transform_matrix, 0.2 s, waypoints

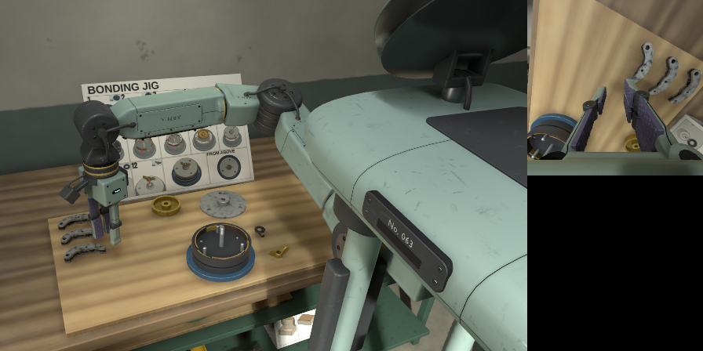R 554 402 86, 0 -1 -100, 89 45 -1, 29. Base. Camera -271 462 726, 77 -37 -52, -39 -92 8
matrix: -0.451 0.893 -0.002 0.554 0.893 0.451 -0.008 0.402 -0.006 -0.006 -1.000 0.086; gripper: 0.029
base: 0.000 0.000 0.000

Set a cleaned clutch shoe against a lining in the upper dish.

matrix: -0.289 0.957 0.006 0.567 0.957 0.289 0.000 0.416 -0.002 0.006 -1.000 0.083
